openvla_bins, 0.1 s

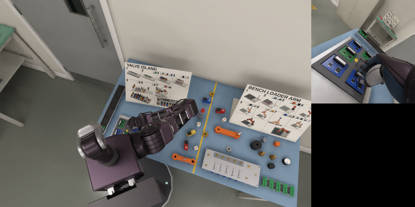R -141 157 1270, 10 43 90, -94 -27 23, 7, tips 12 30 104, 20 50 105, 5 50 105, -8 33 50, -17 33 45. Base. Camera 2076, -3 -41 -91

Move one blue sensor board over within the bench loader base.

120 123 124 128 128 128 0 128 128 128 128 128 128 128 128 128 127 128 127 128 129 127 128 128 128
